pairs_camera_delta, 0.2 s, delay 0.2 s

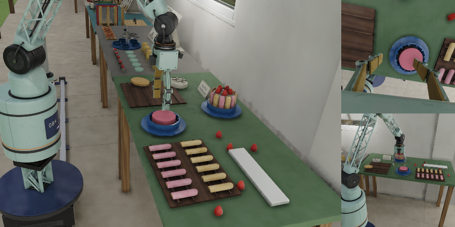R -42 -61 1465, -7 88 46, 33 46 -82, 117. Base. Camera 743, 7 -88 -47

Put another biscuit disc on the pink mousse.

position x=-25 y=-39 z=+77 rotation rx=+0.1 ry=-0.7 rz=+1.4 grip=+4 | base forward=+0 left=+0 turn_left=+0.0
